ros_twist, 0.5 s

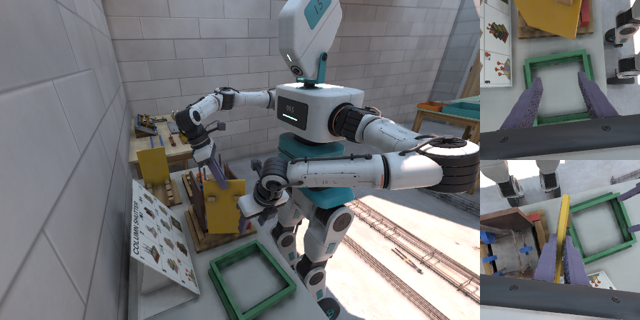R 454 75 1020, -35 13 -93, 35 94 0, 12. L 424 242 960, 5 -42 -91, -99 -11 0, 60. Base. Camera 632 719 1439, -32 -84 -44, -93 37 -3

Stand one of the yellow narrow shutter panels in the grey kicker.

right_twist: {linear: {x: -0.002, y: -0.073, z: -0.004}, angular: {x: 0.00, y: 0.00, z: 0.90}}
right_gripper: {position: 0.000}
left_twist: {linear: {x: 0.000, y: 0.000, z: 0.000}, angular: {x: 0.00, y: 0.00, z: 0.00}}
left_gripper: {position: 0.060}
cmd_vel: {linear: {x: 0.000, y: 0.000}, angular: {z: 0.000}}
